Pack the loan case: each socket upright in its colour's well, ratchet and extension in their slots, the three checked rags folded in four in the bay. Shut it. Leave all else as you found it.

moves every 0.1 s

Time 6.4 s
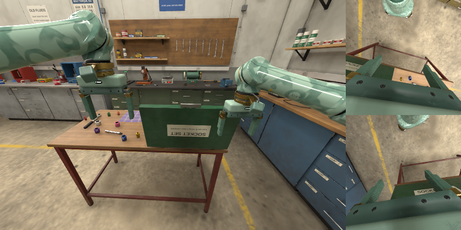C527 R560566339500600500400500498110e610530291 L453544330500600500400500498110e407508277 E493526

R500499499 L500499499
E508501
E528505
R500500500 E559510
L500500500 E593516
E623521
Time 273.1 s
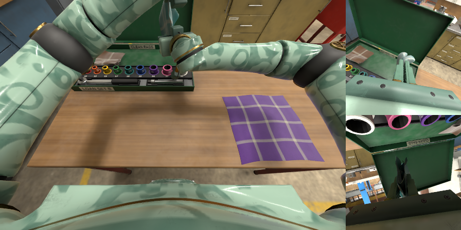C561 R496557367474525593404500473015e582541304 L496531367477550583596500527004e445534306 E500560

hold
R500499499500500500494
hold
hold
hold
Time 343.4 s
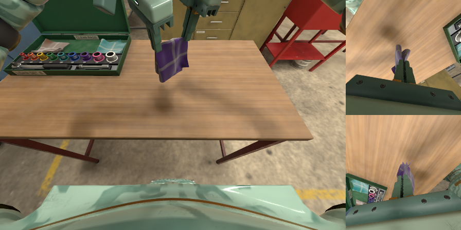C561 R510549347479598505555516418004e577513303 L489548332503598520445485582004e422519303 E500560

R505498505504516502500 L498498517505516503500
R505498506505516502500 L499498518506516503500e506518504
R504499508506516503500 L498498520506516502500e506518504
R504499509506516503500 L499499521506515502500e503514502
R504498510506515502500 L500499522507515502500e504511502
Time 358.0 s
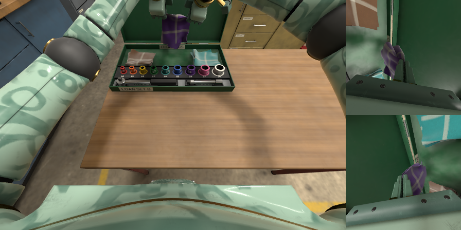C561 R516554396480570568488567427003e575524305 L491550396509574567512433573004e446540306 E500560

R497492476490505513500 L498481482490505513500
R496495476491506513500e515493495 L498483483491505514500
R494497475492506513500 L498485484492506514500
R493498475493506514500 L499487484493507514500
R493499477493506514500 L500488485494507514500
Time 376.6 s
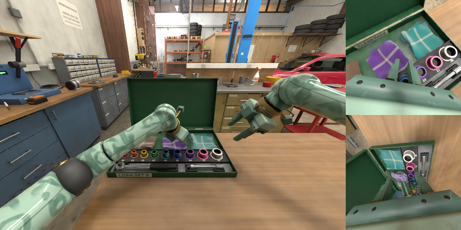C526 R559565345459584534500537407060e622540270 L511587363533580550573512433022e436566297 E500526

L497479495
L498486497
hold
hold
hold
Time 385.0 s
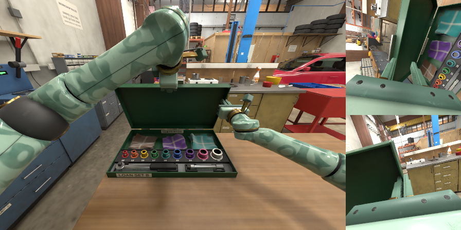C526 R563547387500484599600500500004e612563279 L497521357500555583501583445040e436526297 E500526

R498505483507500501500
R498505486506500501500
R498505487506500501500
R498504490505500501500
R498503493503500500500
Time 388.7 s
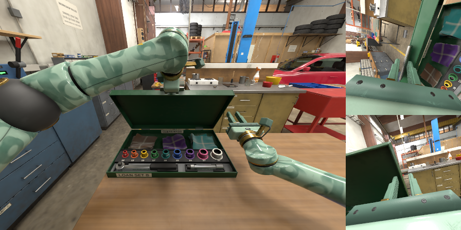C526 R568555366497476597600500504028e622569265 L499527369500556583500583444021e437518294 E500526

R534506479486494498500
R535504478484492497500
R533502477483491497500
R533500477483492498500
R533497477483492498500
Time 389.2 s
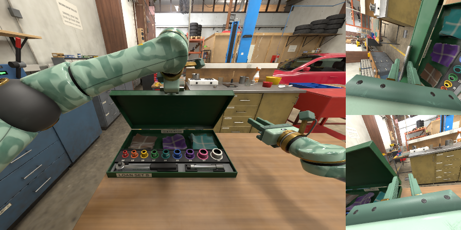C526 R586557355483505598599499517028e636553243 L499527369500556583500583444021e437518294 E500526

R529495480485493498500
R524493484487493498500
R517494488489494498500
R512495491492496499500
R506496494496497499500
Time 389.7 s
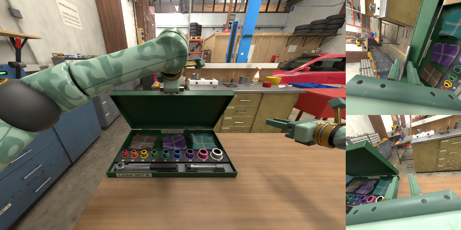C526 R596554348474524593596501527028e639546230 L499527369500556583500583444021e437518294 E500526

hold
R500500499499500500500
hold
hold
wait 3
R499500500
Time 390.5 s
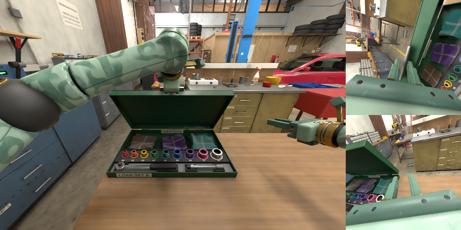C526 R596554347474525593596501527028e639546230 L499527369500556583500583444021e437518294 E500526

hold
R500500500
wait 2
L499499498
L499500495
L498501492
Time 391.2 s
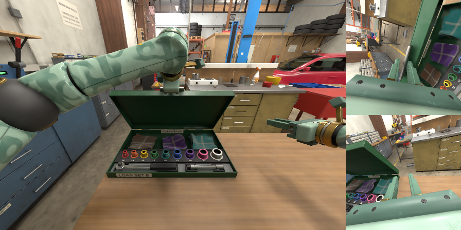C526 R596554348474525593596501527028e639546230 L499527368500556583500583444021e436518294 E500526

L498503491501499499500
L499505490
L499507487501500500500
L500509485
L500510484501500500500
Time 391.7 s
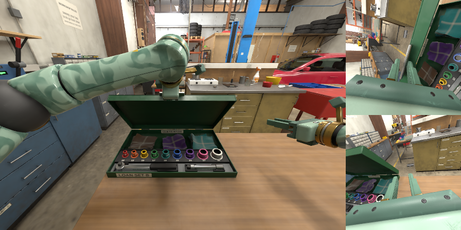C526 R596554348474525593596501527028e639546230 L498530361500554584501584446021e432518294 E500526

L500511483
L500512482501500500500
L500514481
L500516481501500500500
L500517481501500500500
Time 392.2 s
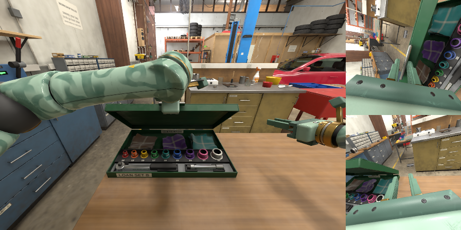C526 R596554348474525593596501527028e639546230 L499538352500552585500585448021e428519294 E500526

L499517481501499500500
L500519481501499500500
L500521481501500500500
L500523481501500500500
L499524482502500500500
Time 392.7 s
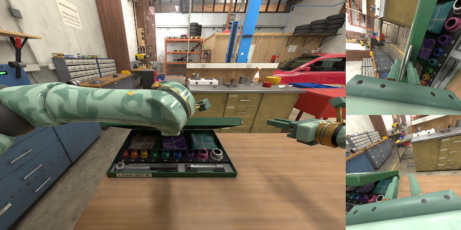C526 R596554348474525593596501527028e639546230 L498549342500550586501586450021e426520294 E500526

L499524483
L499523484502500501500
L500524484
L501525485501500500500
L501526486501500500500
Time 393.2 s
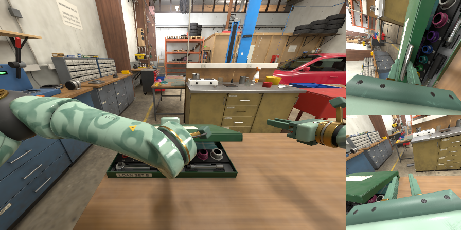C526 R596554348474525593596501527028e639546230 L498562334500548588500588452021e428523295 E500526

L500526487502500500500
L500526487
L500526488501500500500
L500526490501500500500
L501525492502499500500
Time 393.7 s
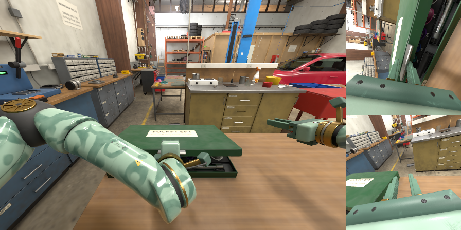C526 R596554348474525593596501527028e639546230 L498576328500545589500589455021e432528297 E500526

L500523493
L500521495501500500500
L500520496
L500520497501500500500
L501517498
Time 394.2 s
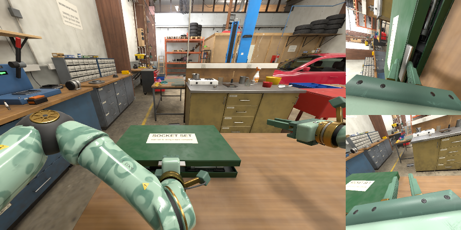C526 R596554348474525593596501527028e639546230 L499587326499544590500590456021e436534299 E500526

L501515498501500500500e504514502
L500512498
L500511498
L500508499501500500500
L500506499
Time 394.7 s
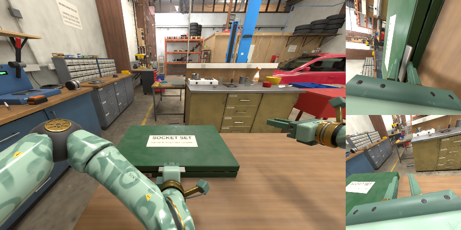C526 R596554348474525593596501527028e639546230 L499593326500542591500591458021e438540299 E500526

hold
hold
hold
L500500500
L500501499
hold
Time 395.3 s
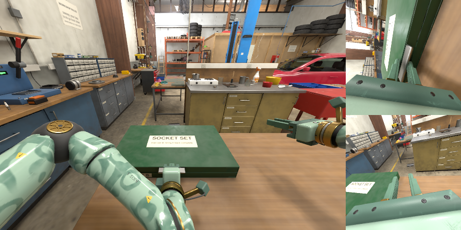C526 R596554348474525593596501527028e639546230 L499594326499542591500591458021e438541300 E500526

L499501499
L499501499
hold
hold
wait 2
R500499499500500500508 L500499499500500500516
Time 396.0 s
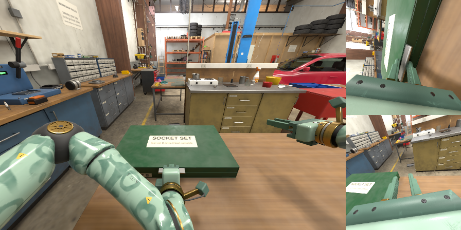C526 R596554348474525593596501527028e639546230 L499595325500542591500591458021e438541300 E500526

hold
hold
L500500500
R499499500500500500504 L500499499500500500504
L501497492
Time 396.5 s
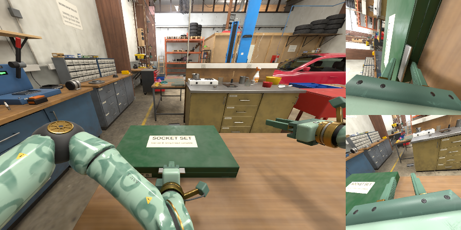C526 R596554348474526593596501527040e639546230 L499595325499542591500591458041e438541300 E500526

R500499499501500500505 L502494484500500500505
L500491479
R500500499500500500515 L497487479500500500515
L492480484498502500500
R499499500500500500520 L487473489496504500520
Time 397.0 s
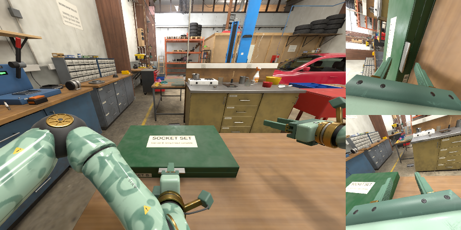C526 R596554348474525593596501527060e639546230 L498589316501543590500590457060e440535299 E500526

L480466492495506501500e459482494
R499499499500500500520 L476462493494507501519e449485490
L475461495494507501500e443487487
R500500499500500500510 L477465497494507501510
L486478500496504501500
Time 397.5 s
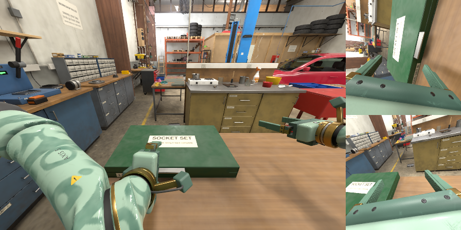C526 R596554347473525593596501527110e639546230 L487570313511553584493585448110e415527293 E500526

L494491501
hold
L500499500500500500500
hold
hold
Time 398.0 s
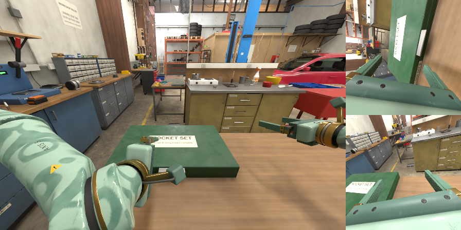C526 R596554347473525593596501527110e639546230 L485568313512554583492584446110e412527292 E500526

R500499500
hold
hold
hold
hold
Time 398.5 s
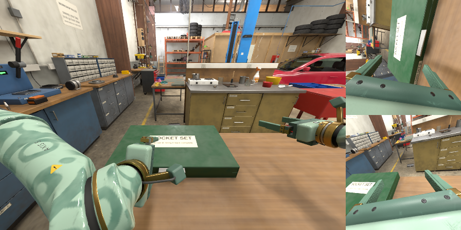C526 R596554348473525593596501527110e639546230 L485568313512554583492584446110e412527292 E500526

hold
hold
hold
hold
hold
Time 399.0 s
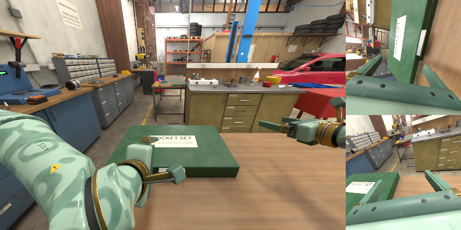C526 R596554348473525593596501527110e639546230 L485568313512554583492584446110e412527292 E500526

done
